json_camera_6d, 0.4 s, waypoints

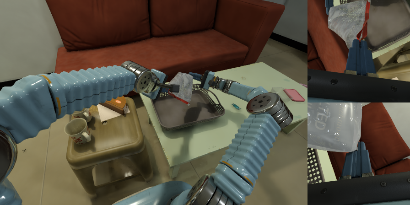R 218 -163 853, -86 -37 34, 17 -86 -48, 2. L 45 -57 595, 43 6 90, -41 90 14, 1. Camera 1062, 0 -70 -71
{"right": {"position": [0.218, -0.163, 0.853], "rotation": [-0.473, 0.359, -0.805, 0.172, -0.858, -0.484], "gripper": 0.002}, "left": {"position": [0.045, -0.057, 0.595], "rotation": [0.806, 0.425, -0.412, -0.407, 0.903, 0.136], "gripper": 0.001}}

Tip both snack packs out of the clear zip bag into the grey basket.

{"right": {"position": [0.223, -0.184, 0.842], "rotation": [-0.501, 0.578, -0.644, 0.103, -0.699, -0.708], "gripper": 0.000}, "left": {"position": [0.038, -0.007, 0.634], "rotation": [0.796, 0.467, -0.384, -0.435, 0.884, 0.174], "gripper": 0.000}}
